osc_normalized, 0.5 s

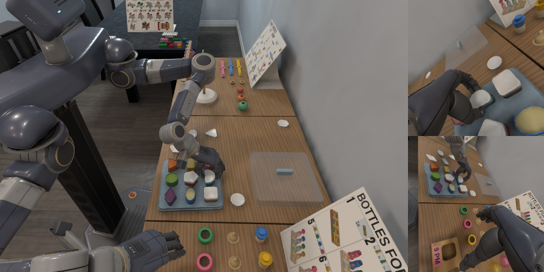R 400 -361 212, 0 0 -100, 50 86 0, 96, tips 15 -12 123, 21 106 124, 4 106 125, -13 107 122, -28 104 102. L 453 18 49, 2 0 -100, -97 -24 -2, 34, tips 15 -23 124, 24 -72 125, 7 -72 125, -10 -43 56, -22 -41 51. Camera 564 -514 759, -17 71 -68, 97 22 -2

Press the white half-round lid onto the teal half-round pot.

[0.000, 0.000, 0.000, 0.000, 0.000, 0.000, -1.00, 0.000, 0.000, 0.000, 0.000, 0.000, 0.000, 0.000, 0.000, 0.000, 0.000, 0.000, 0.000, 0.000, 0.000, 0.000, -0.002, -0.002, 0.008, 0.000, 0.000, 0.000, 0.23, 0.000, 0.026, 0.004, 0.003, -0.017, 0.001, 0.000, -0.020, 0.002, 0.000, 0.000, 0.000, 0.000, 0.000, 0.000]
